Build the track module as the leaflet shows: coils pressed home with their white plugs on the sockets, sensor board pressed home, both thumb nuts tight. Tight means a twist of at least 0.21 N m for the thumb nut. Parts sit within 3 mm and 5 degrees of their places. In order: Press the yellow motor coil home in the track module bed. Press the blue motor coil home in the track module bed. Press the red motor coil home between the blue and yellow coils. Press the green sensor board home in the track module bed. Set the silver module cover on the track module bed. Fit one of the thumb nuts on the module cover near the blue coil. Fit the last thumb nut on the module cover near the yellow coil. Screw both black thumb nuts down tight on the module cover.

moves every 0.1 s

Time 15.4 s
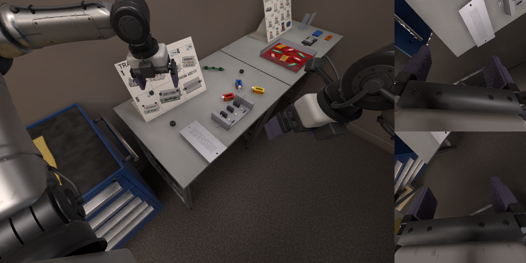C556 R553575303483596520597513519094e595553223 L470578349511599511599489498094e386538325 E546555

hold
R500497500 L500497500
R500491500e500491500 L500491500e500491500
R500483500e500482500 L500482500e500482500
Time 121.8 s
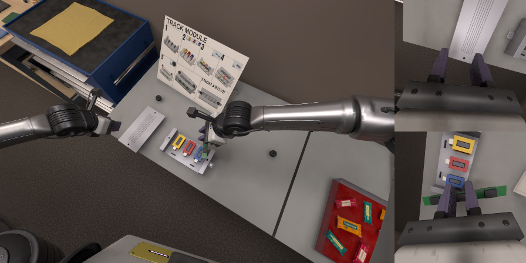C569 R503632297453588502504500600019e597557274 L417640313515592535592500461040e347569252 E514569

R468498478500462500500
R468501478500463500500
R469510479500464500500
R470518480500465500500
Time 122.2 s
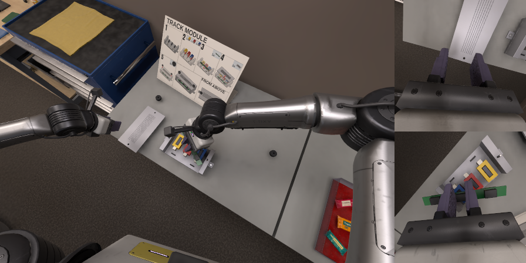C569 R489635287459588477452500588019e585565280 L417639313515592535592500461040e347570252 E514569

R475529482500467500500
R481539486500469500500
R488546490500474500500e468534505
R494548494500479500500e475532501
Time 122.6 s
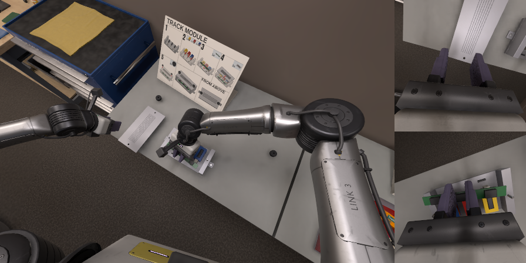C569 R482652282472588461420501559019e571579284 L417640313515592535592500461040e347570252 E514569

R498543498501486500500e482527499
R500534499501493500500
R501521500
R501513500500499500500
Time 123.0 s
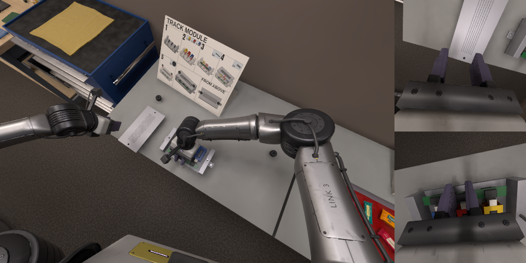C569 R482665281476588459414500551019e565589283 L417639313515592535592500461040e347570252 E514569

R500506501
hold
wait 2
R500500500
R499501499501500500500
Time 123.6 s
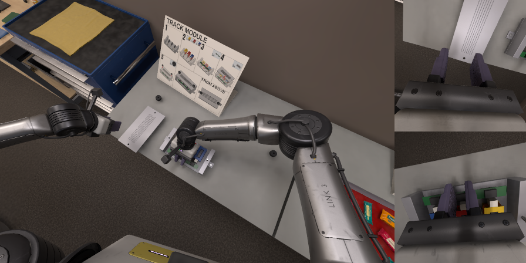C569 R482666281476588459414500551019e565590283 L417639313515592535592500461040e347570252 E514569

R499503499
R499504499
R500505500
R500505500
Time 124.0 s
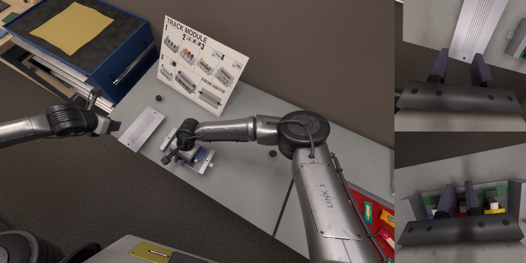C569 R482667281476589460414500551019e564591283 L417639313515592535592500461040e347570252 E514569

R500505500
R500506500
R500506500
R500505500
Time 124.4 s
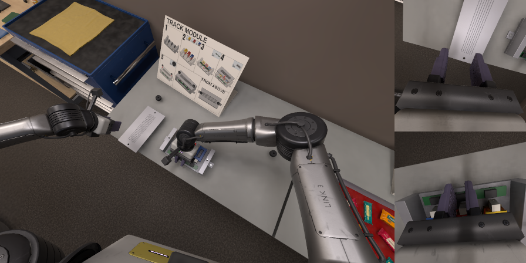C569 R482669281476588460414500551019e564592282 L417640313515592535592500461040e347570252 E514569

R500507500
R500510500
R500512500
R499500500
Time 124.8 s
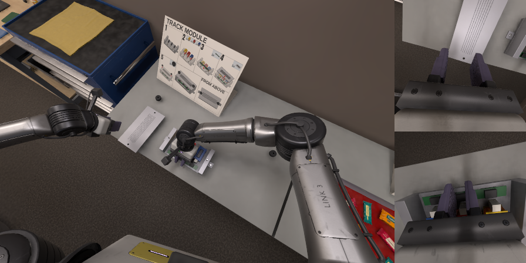C569 R482669281477588460414500551019e563592282 L417640313515592535592500461040e347570252 E514569

hold
hold
hold
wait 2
R500499500
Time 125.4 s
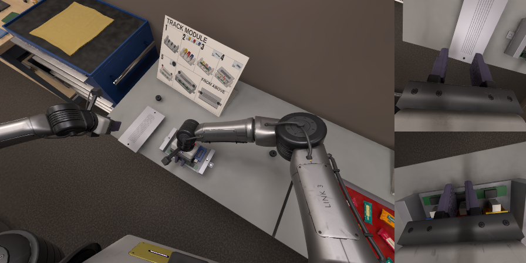C569 R482669281477589460414500551019e564592282 L417639313515592535592500461040e347570252 E514569

R500498500
R500497500
hold
hold
R500500500
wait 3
R500500500500500500511
hold
